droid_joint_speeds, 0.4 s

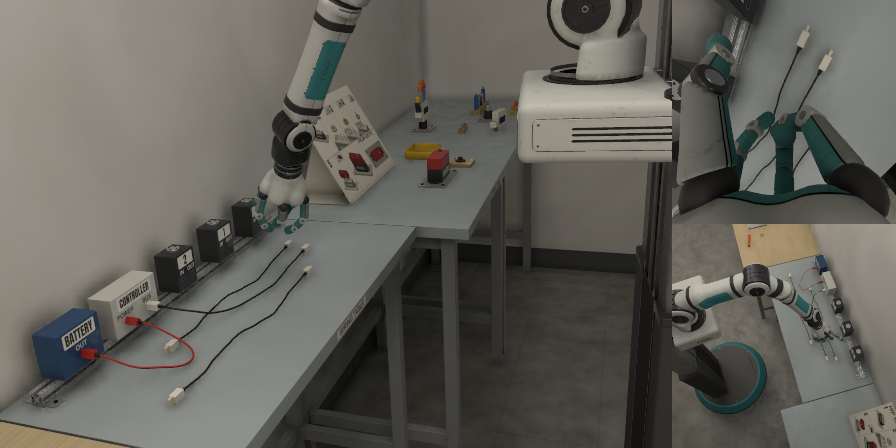R joints 15 63 88 117 -13 81, 681 -222 97, 31 -29 -90, -73 53 -43, 72, tips 0 -91 147, -12 3 126, 11 16 147, 13 -17 93, -19 -6 147. Torso joints 888. Base. Camera 145 1174 610, 26 -91 -33, -96 -25 -7

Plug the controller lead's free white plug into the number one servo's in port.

[-0.16, 0.27, -0.35, -0.10, -0.78, 0.33, 0.54, 0.000, 0.000, 0.000, 0.000, 0.000, 0.000, 0.000, 0.000, 0.000, 0.000, 0.000, 0.000, 0.000, 0.000, 0.000, 0.000, 0.000, 0.000, 0.000]
